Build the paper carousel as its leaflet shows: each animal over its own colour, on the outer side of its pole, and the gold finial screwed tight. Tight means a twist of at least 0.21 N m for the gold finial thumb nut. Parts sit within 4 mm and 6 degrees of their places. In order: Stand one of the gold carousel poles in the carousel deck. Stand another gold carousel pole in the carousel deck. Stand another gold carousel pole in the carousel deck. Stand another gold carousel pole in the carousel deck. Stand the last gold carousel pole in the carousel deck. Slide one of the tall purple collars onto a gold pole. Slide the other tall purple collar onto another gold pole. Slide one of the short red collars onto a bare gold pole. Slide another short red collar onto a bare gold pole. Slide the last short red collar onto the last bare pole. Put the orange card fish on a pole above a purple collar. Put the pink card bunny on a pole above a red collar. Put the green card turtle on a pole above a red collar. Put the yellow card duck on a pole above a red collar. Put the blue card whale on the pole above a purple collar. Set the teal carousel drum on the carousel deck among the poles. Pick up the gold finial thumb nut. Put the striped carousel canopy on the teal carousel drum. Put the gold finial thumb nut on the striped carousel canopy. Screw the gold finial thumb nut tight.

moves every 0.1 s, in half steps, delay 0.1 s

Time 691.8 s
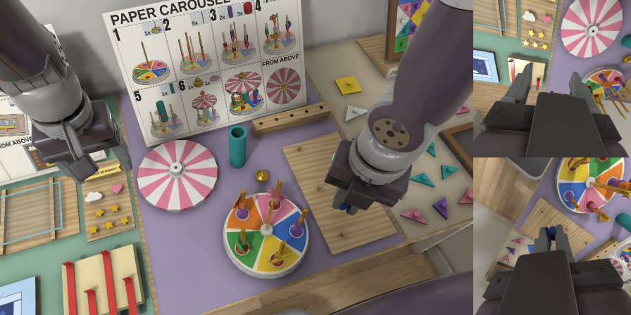C559 R540625306501600500406501535015e546499297 L444618318500600500595500531066e459501285

R453496497499462502500
R454494500499464502500
R460500501500468500500
R468506503502472501500
R482514503499482502500
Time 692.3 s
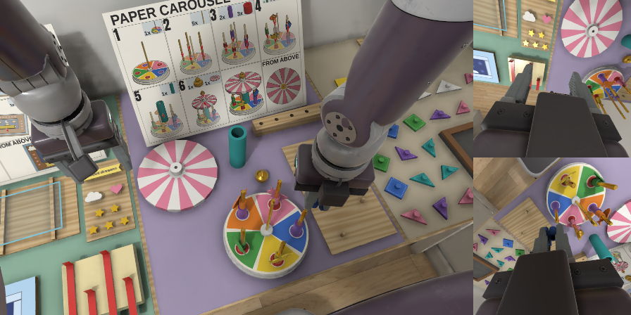C559 R529625307501600500400501506015e541500294 L444618318500600500595500531066e459501285

R496520501e495522505 Le499502502
R502514499
R502504499502500501500
hold
hold
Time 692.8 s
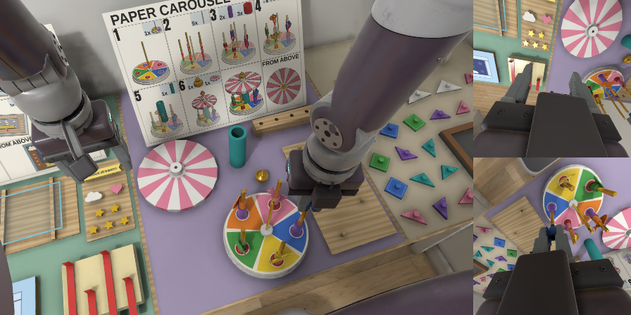C559 R528629307500600500400500501015e539504294 L444618318500600500595500531066e459501285

R501500496
R500502494
R500502492
R502502494
hold
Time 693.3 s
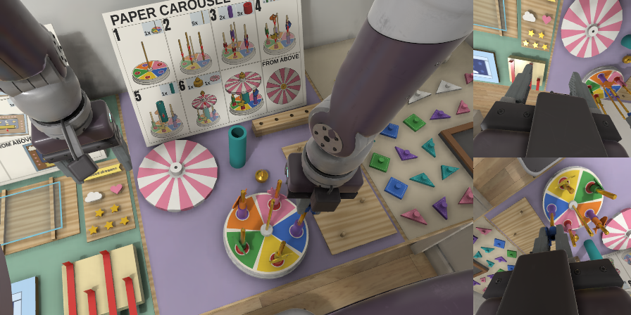C559 R527629306500600500400500501015e539504294 L444619318500600500595500531066e459501285

hold
R501498498
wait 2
R502500499
R502502499498500501500
hold
R502502499
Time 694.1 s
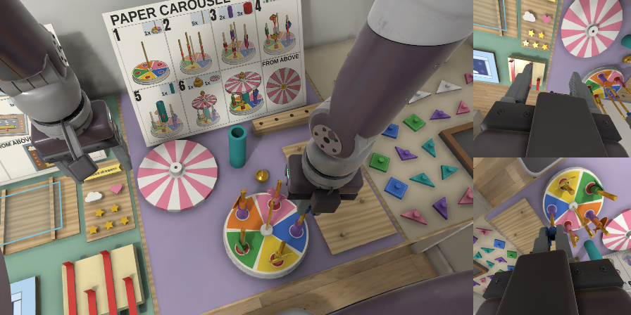C559 R527630306500600499400500501015e539505294 L444618318500600500595500531066e459501285

R503504497
R503506497
R501506498
R501506498
R502508499
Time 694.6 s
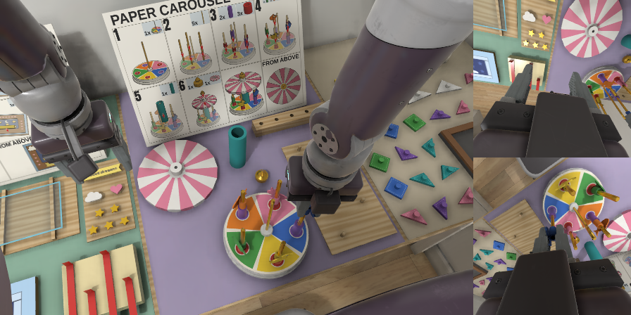C559 R527631306499600499400499501015e538506295 L444618318500600500595500531066e459501285

R502510499
R502510499
R501508498
R501510498
R501510498
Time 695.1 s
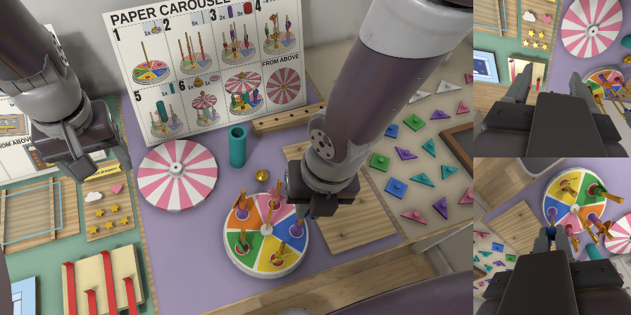C559 R527634306499600499400499501015e538509296 L444618318500600500595500531066e459501285

R501510498
R502510499
R503510497
R502510499
R502510499
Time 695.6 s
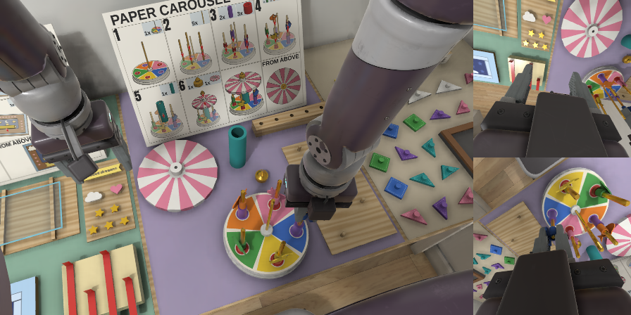C559 R527637306500600499400500501015e537512296 L444618318500600500595500531066e459501285

R502510499
R502510499
R502510499
R503510497
R503510497
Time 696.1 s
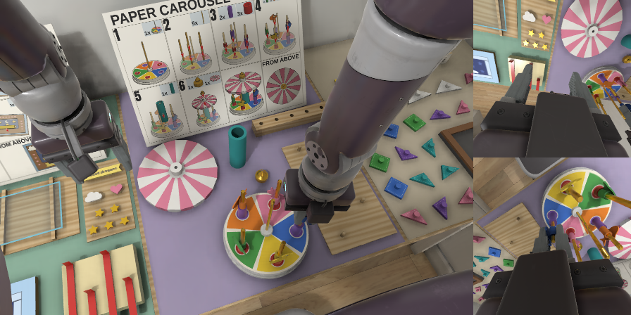C559 R528640306500600499400500501015e537515297 L444618318500600500595500531066e459501285

R502512499
R502512499
R501510498
R501510498
R501510498
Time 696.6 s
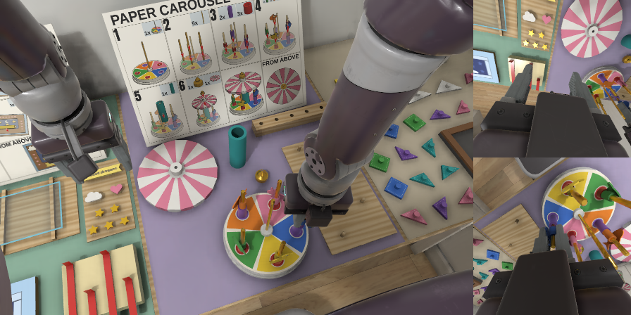C559 R528644306500600499400500501015e537518297 L444618318500600500595500531066e459501285

R501510498
R501510498
R502508501
R502506501
R502504499
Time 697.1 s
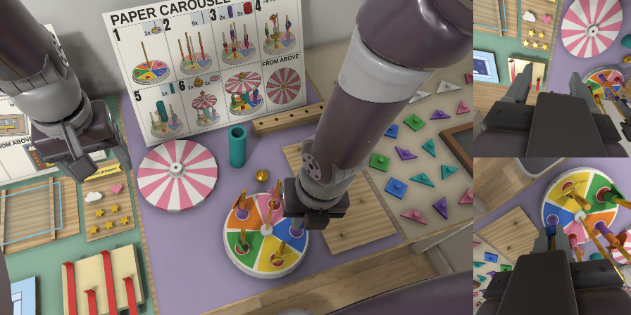C559 R528646306500600499400500501015e536520297 L444618318500600500595500531066e459501285

R501506498
R501506498
R502498499
hold
hold
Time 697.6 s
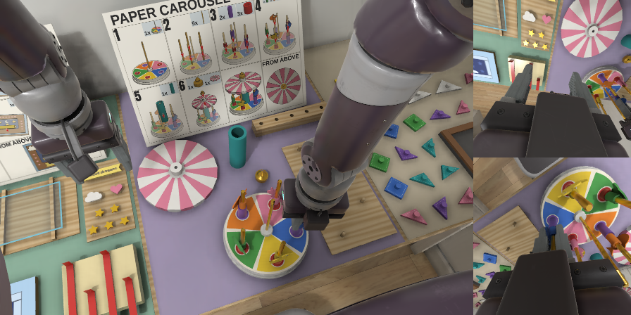C559 R528647306499600499400499501015e536521297 L444619318500600500595500531066e459501285

hold
hold
hold
R501498498500500500525
hold
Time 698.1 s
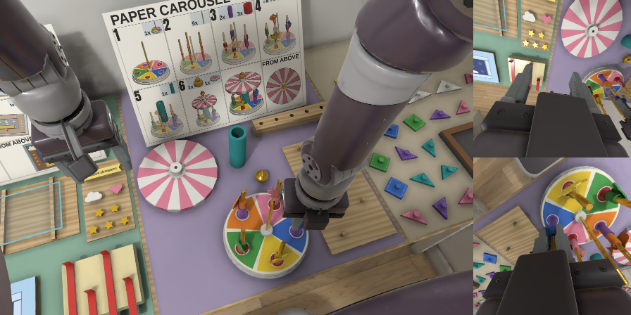C559 R528647306499600499400499501033e536521297 L444618318500600500595500531066e459501285

hold
hold
hold
R503476497
R502448499
R501430498
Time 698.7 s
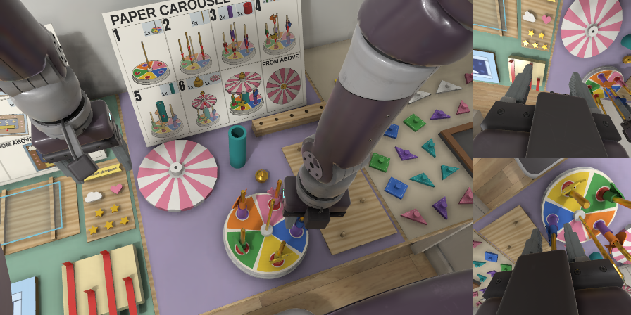C559 R528642306499600499400499501040e537516297 L444619318500600500595500531066e459501285

R501426498
R502428499
R503432497
R502454499
R502480499
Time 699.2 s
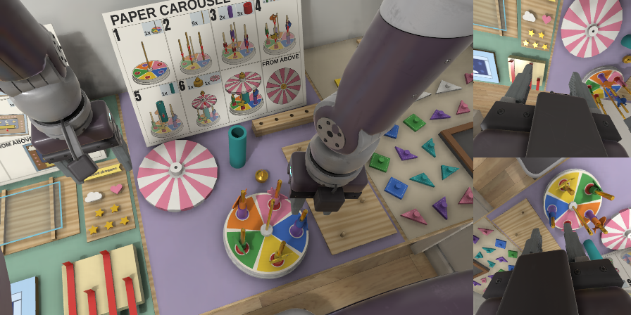C559 R528625306499600499400499501040e541501292 L444618318500600500595500531066e458501285

R502496499
hold
hold
R500496506500506500500
R499494518500514500504
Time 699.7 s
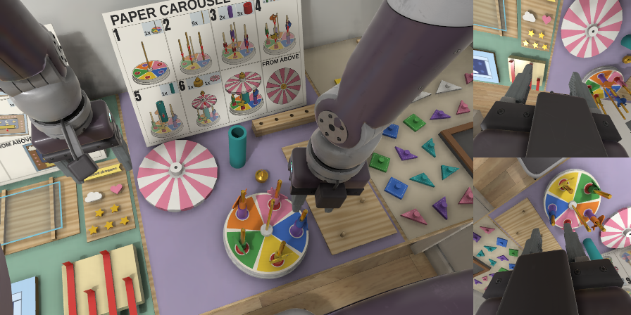C559 R528625306500600498400500502040e541501292 L444618318500600500595500531066e459501285

R499494535500522500500
R497496547500528500500
R498496553502532499500
R498494553502534499500
R498494551502534499500
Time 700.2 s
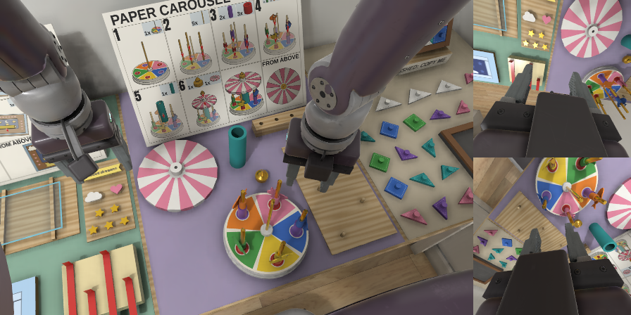C559 R527624317500600499403500524044e542501297 L444619318500600500595500531066e459501285

R496494551502534501505
R493496548502534501500
R485498546500534500500
R474500542502534501500
R464502538502534501503
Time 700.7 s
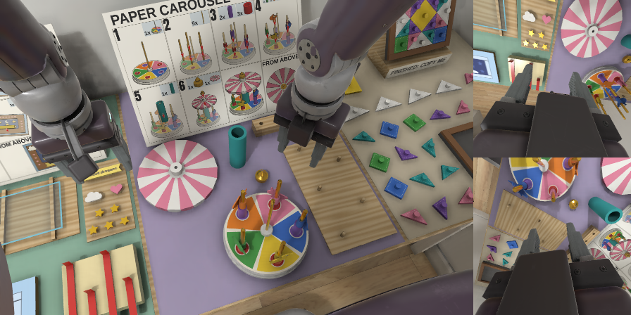C559 R523623331500600499417500556049e542505303 L444618318500600500595500531066e459501285

R457502534502534501500
R455502533500534500504
R456504531500532500500
R456506531502532501503
R455504533502534501500
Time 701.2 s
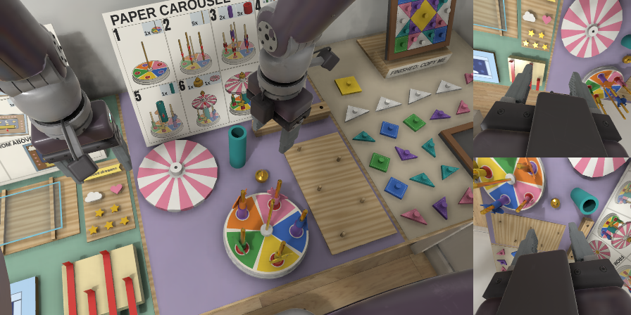C559 R513625339500600499436501577059e538510306 L444618318500600500595500531066e459501285

R455502533502534501503
R457502534502534501500
R458504532501534502500
R465516528499528502500
R475528522499520502500
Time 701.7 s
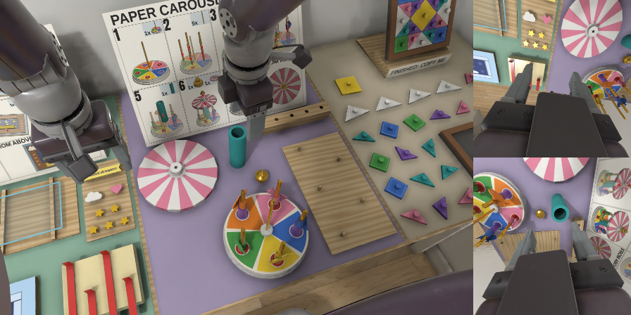C559 R500627349500600500464500593062e531521310 L444618318500600500595500531066e459501285

R486534513502510501500
R495532505502504501505
R500522500
hold
R502500499499500502497
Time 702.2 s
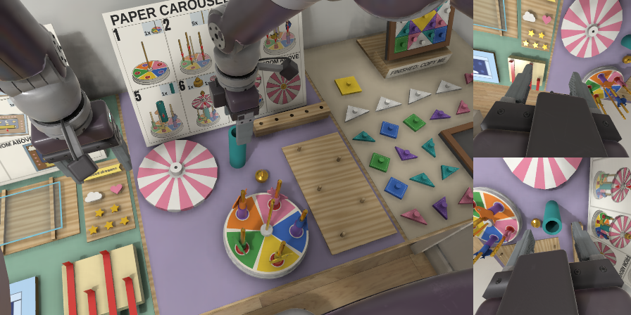C559 R498634351500600500469500595067e529528312 L444618318500600500595500531066e459501285

hold
hold
hold
R501504496
R501514496
R499526496
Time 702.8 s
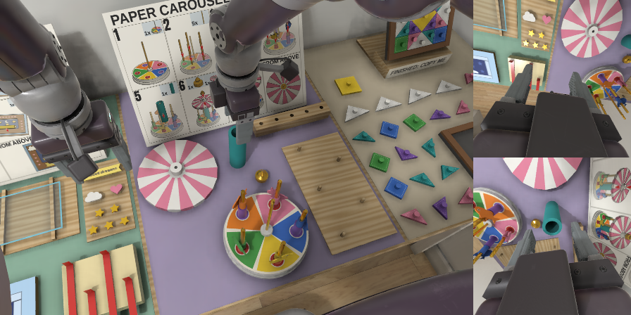C559 R498635351500600499469501595064e529529312 L444618318500600500595500531066e459501285

R499534498
R501536498
R503536497
R503530497
R503520497
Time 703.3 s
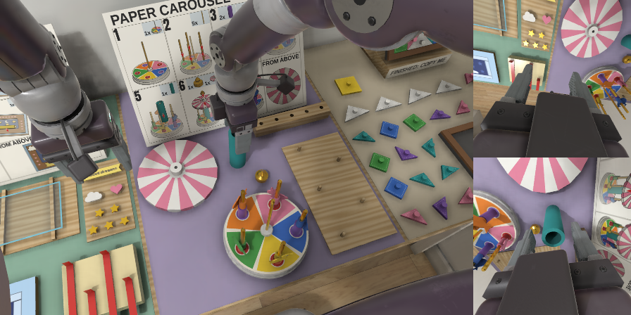C559 R498643351500600499469501595064e528536313 L444619318500600500595500531066e459501285

R502508499
hold
hold
R502498499500500500466
hold
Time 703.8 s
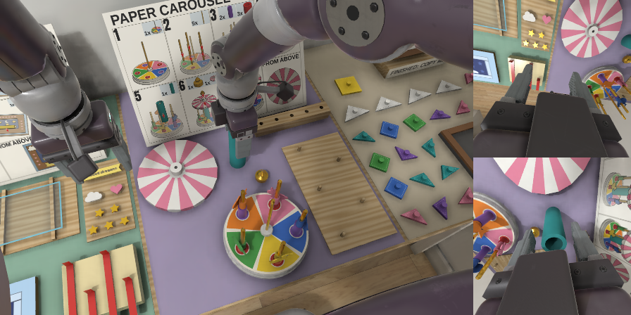C559 R498646351500600499469501595064e528539313 L444618318500600500595500531066e459501285

hold
hold
hold
R501496498502500501495
hold
hold
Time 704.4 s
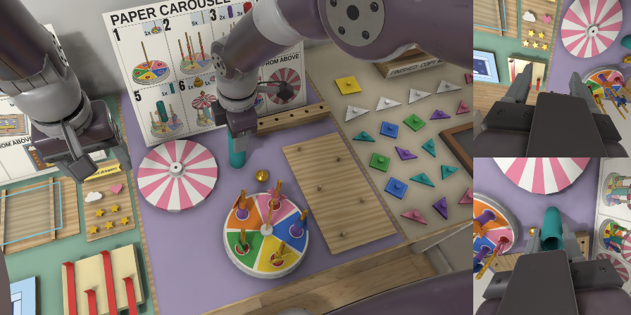C559 R498646351500600500469500595035e528538313 L444618318500600500595500531066e459501285

hold
R502482499
R504464499
R502444499
R502432499
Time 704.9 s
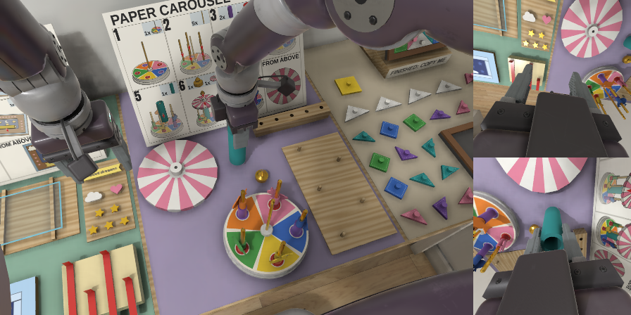C559 R498640351499600500469499595035e529532312 L444619318500600500595500531066e459501285

R501424496
R504424493
R508424488
R509426482
R511426474
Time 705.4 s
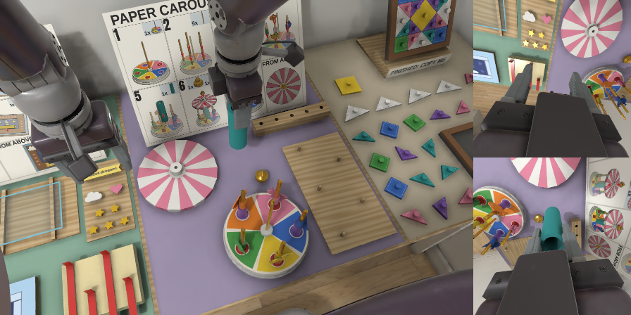C559 R499620349499600501469499595035e532516308 L444619318501600500595500531066e459501285

R512428470
R515428469
R516430467
R517434463
R519444455
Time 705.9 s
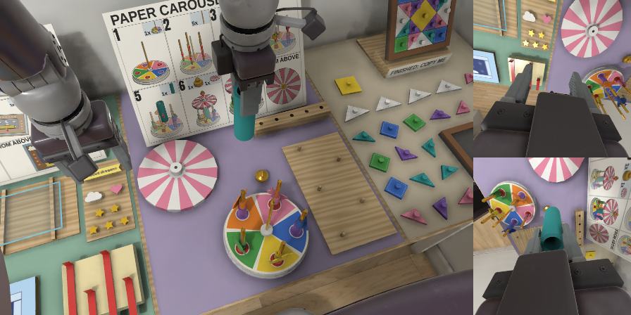C559 R502602341499600501469499595035e537499300 L444619318501600500595500531066e459501285

R522464444
R525484432
R527494427
R527496425
R527496427
